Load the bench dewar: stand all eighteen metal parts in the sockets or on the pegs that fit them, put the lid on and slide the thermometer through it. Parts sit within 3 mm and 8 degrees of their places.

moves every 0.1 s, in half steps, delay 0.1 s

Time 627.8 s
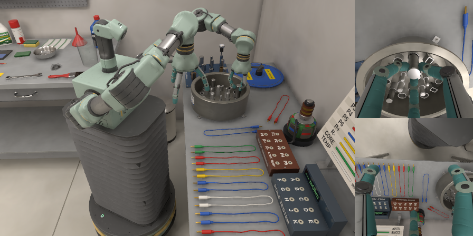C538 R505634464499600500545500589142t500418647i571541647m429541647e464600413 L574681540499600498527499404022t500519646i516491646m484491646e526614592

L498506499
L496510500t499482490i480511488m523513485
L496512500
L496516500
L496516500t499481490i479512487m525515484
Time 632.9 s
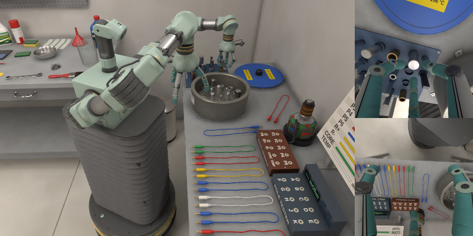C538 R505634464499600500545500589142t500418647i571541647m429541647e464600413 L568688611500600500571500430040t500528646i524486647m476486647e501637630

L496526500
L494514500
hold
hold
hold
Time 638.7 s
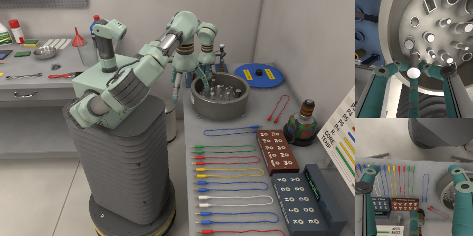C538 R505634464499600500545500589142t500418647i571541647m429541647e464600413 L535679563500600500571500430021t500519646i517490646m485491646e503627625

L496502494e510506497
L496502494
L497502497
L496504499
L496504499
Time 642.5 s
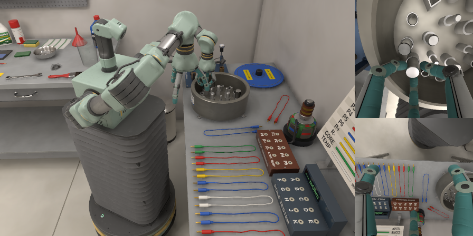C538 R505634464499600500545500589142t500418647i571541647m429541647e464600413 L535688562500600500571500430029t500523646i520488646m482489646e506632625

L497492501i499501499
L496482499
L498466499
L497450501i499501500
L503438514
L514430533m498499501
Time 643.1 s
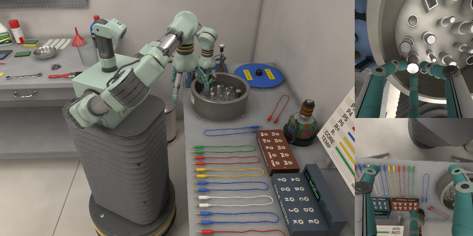C538 R505634464499600500545500589142t500418647i571541647m429541647e464600413 L535684562500600500571500430029t500523646i520488645m482489646e505630625

L525436560499504502500t500501501i501500501
L535454585500510500500i502499501m497499501
L540474604500518500500t500501501
L545490615502524501500t500501500e472544530
L548496618502530501500
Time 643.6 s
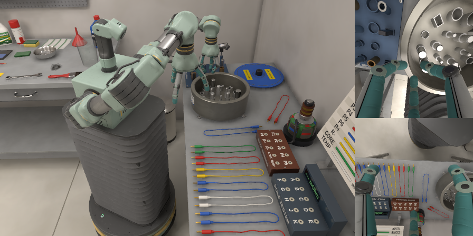C538 R505634464499600500545500589142t500418647i571541647m429541647e464600413 L541674576500600499567499426032t500524647i521488646m479488647e500631629

L548498618502534501500
L548498618503536499500
L547496620503536499500
L549496622503536499500
L549498621503536499500e491472497
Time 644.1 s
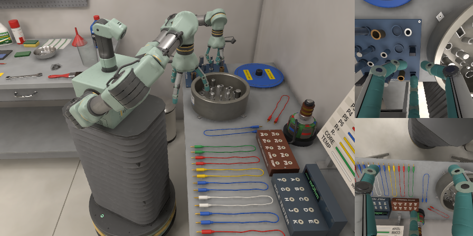C538 R505634464499600500545500589142t500418647i571541647m429541647e464600412 L552674599500600499548499412033t500524646i521488646m479488647e493634633

L548498618503536499500
L548498618503534499500
L548500618503530499500
L547510615501524498500e532496482
L540526604501516498500
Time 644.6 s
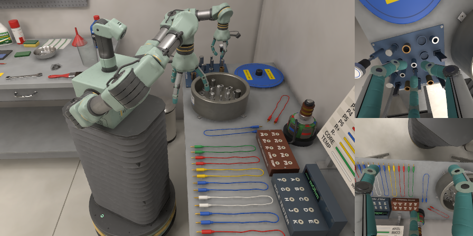C538 R505634464499600500545500589142t500418647i571541647m429541647e464600412 L562674623499600499527500404033t500524646i521488646m479488647e493628632

L530550586501510498500
L518566560
L508574535
L501568515
L497560503
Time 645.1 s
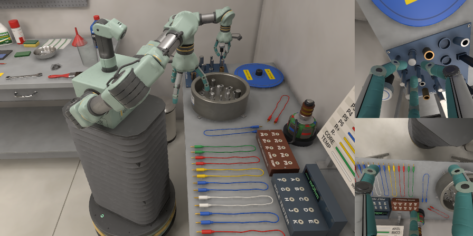C538 R505634464499600500545500589142t500418647i571541647m429541647e464600412 L568685638499600499521499402033t500524646i521488646m479488647e498633631

L496548499e501540509
L496536499
L496522499
hold
hold
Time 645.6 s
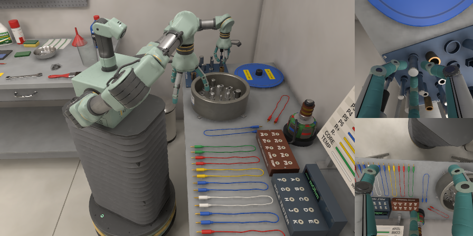C538 R505634464499600500545500589142t500418647i571541647m429541647e464600412 L568694638500600499521500402033t500524646i521488646m479488647e497639632

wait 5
L492496497
hold
hold
hold
hold
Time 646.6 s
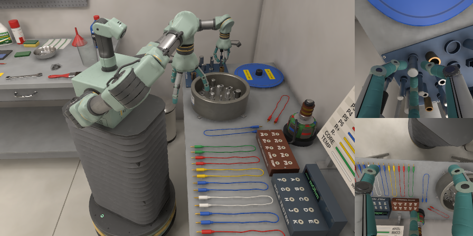C538 R505634464499600500545500589142t500418647i571541647m429541647e464600412 L568694638500600500522500402033t500524646i521488646m479488647e497639633

L496498500
L497498501t500496500i497502500m504502500
Lt500490500i492505500
L497498501t500495500i496502500m505502500
Lt500495500i495502500m505502500
Lt500500499i499500500m504503500
Lt500495498i494504497m505503497
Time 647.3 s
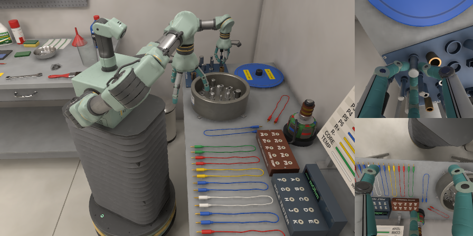C538 R505634464499600500545500589142t500418647i571541647m429541647e464600412 L568694638500600500521500402021t500518647i516491647m484490647e498640632

Lt500489495i486509492m513508492
Lt500482491i479512486m519511487
L494494498i479512486m519511487
L494486498i479512487m519511488
L494474498t500483491i479513486m520511487
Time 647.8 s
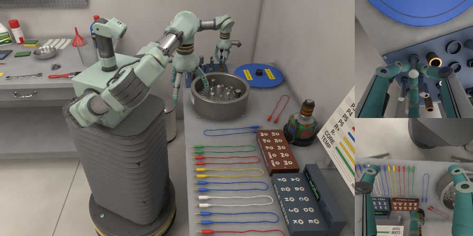C538 R505634464499600500545500589142t500418647i571541647m429541647e464600412 L568695638500600500521500402016t500515646i514492646m486492645e498640632

L494456500i478513486m521511487
L494440500
L494420500t500481490i476514484m522513485
L494404498t500479488i474515481m525514482
L495390492t500477486i471517479m527515480
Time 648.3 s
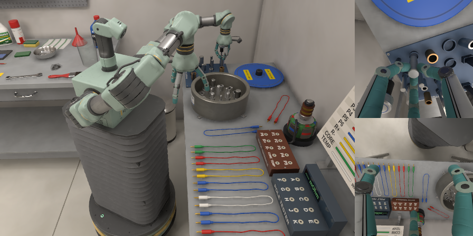C538 R505634464499600500545500589142t500418647i571541647m429541647e464600412 L568687638500600500522500402016t500515646i514492646m486492645e498635631

L496384477500498500500i472517479e511428466
L498394452501494498500t500478487
L501410428500488500500
L503438405500480500500
L504462391500476500500
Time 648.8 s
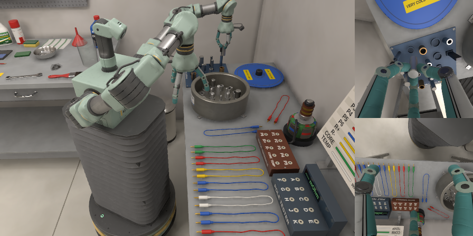C538 R505634464499600500545500589142t500418647i571541647m429541647e464600412 L568668635500600500523500403015t500515645i514492646m486492645e499622626

L504482380500472500500
L503492375500470500500
L505494372498468499500
L505496372498468499500e534498472
L505494372498468499500
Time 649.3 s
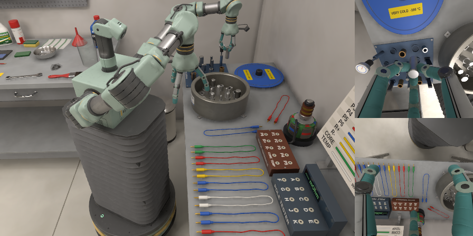C538 R505634464499600500545500589142t500418647i571541647m429541647e464600412 L570662610500600500542501409015t500515645i514492646m486492645e502617622

L504494374498468499500
L504492374500468500500
L502494373498470499500
L502494373498472499500
L501496375499474497500e546486445
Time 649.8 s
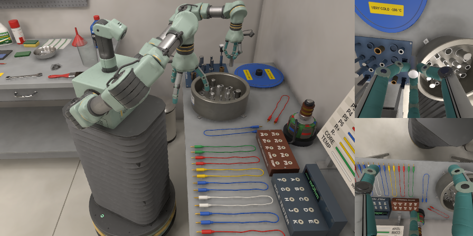C538 R505634464499600500545500589142t500418647i571541647m429541647e464600413 L572662585499600500560501420015t500515645i514492646m486492645e509614614

L503496375499480497500
L504502380498484499500
L503520394
L502540413
L500556442500498500500
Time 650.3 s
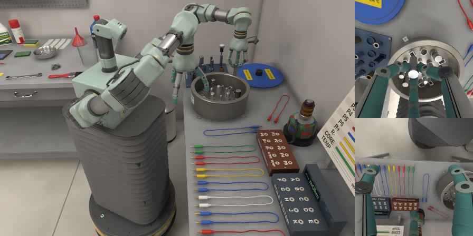C538 R505634464499600500545500589142t500418647i571541647m429541647e464600413 L573663560500600500571500429015t500515645i514492646m486492645e517611603

L500564466
L497560484
L498552493
L496538499
L496526499
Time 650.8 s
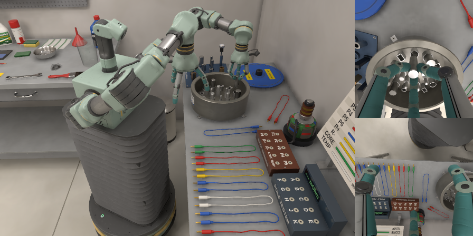C538 R505634464499600500545500589142t500418647i571541647m429541647e464600413 L574675553500600500571500430015t500515645i514492646m487492645e522615600

hold
hold
hold
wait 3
L500494500
Le505508498
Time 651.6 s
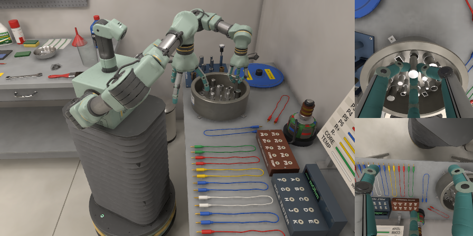C538 R505634464499600500545500589142t500418647i571541647m429541647e464600413 L574679552500600500571500430015t500515645i514492646m487492645e523617601

hold
hold
hold
Li471516479
hold
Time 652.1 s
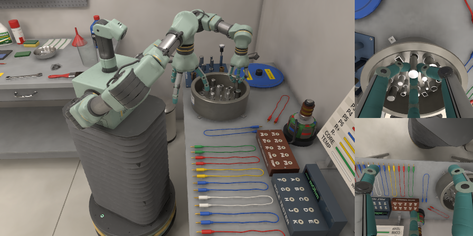C538 R505634464499600500545500589142t500418647i571541647m429541647e464600413 L574679553500600500571500430015t500515645i514492646m487492645e523618601

L496498499
L497500497
L497504497
L497506497
L497508497
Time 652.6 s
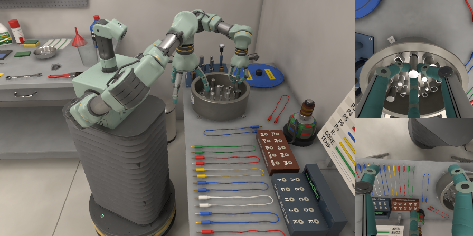C538 R505634464499600500545500589142t500418647i571541647m429541647e464600413 L574680552500600500571500430015t500515645i514492646m486492645e523618601

L496508499
L496506499
L496506499
L496506499
L496508499
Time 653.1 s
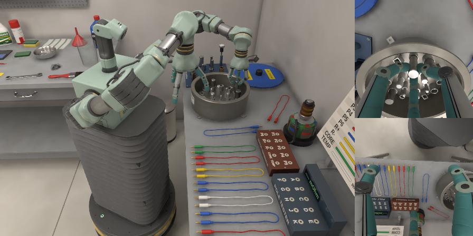C538 R505634464499600500545500589142t500418647i571541647m429541647e464600413 L574682552500600500571500430015t500515645i514492646m486492645e524619601

L496510499
L496514499m527514481
L496516499
L496516499
L496514499
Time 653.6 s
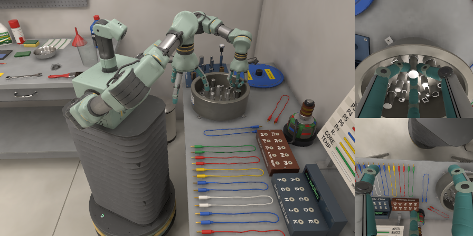C538 R505634464499600500545500589142t500418647i571541647m429541647e464600413 L574685552500600500571500430015t500514645i514492646m486492645e524621601

L496512499
L496510499
L496508499
L496504499
hold
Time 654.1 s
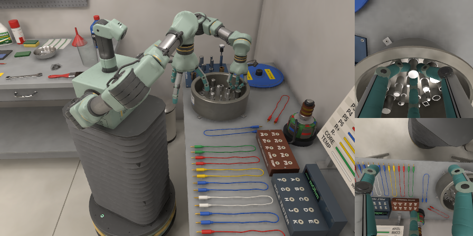C538 R505634464499600500545500589142t500418647i571541647m429541647e464600413 L574689552500600500571500430015t500514645i514492646m487492645e525622602

L496498499
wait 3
L496496499t500483491i477513485m521511487
Lt500494497i492505496m508504496
Lt500501500i501500500m499500500
Lt500502500i501499500m498499500
Lt500503500i502499500m498499500
Lm498499500
Li501499500
hold
